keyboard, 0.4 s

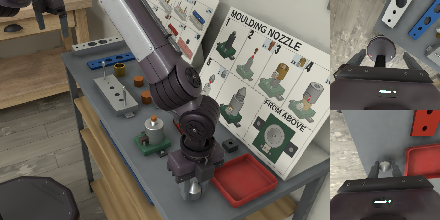R 69 583 473, 0 100 0, 89 0 45, 33. L -396 479 1102, 0 100 0, 85 0 -53, 110. Base. Camera 611, 1 60 80, 100 -1 0

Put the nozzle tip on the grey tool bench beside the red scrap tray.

R> f2 x6 L> a1 f3
